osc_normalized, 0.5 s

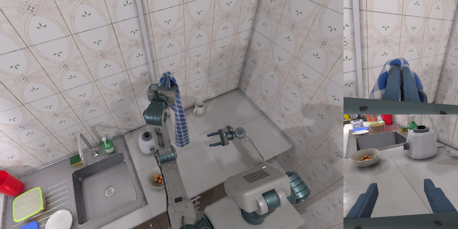R 591 -185 1017, 33 91 -25, 94 -34 0, 70. L 625 64 1662, 82 -57 0, -57 -82 0, 3. Camera -10 277 2236, 60 -20 -77, -41 -91 -8

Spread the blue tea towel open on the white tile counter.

[0.002, -0.003, -0.001, 0.000, 0.000, 0.000, -0.27, 0.005, 0.001, -0.004, 0.000, 0.000, 0.000, 1.00]
